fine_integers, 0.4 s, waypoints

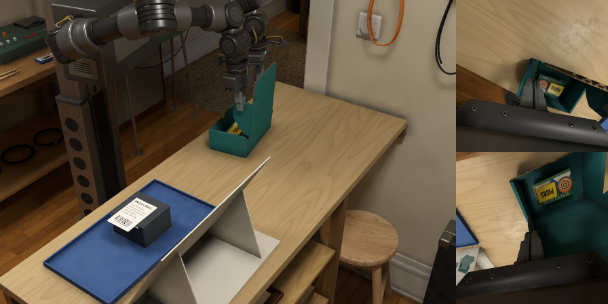R 586 -106 1032, 10 -3 -99, 15 99 -1, 2. L 583 77 1033, 10 2 -99, 11 -99 -1, 2. Base. Camera 1173 -1489 1879, -34 75 -56, 91 41 -1
58648,-10579,103193,2354,30325,-290,169,58331,7664,103260,-31168,-1790,-1614,169,0,0,0

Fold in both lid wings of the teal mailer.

57470,-10470,102777,2318,29170,-142,0,57146,7777,102715,-31120,-1894,-3424,0,-26,0,4
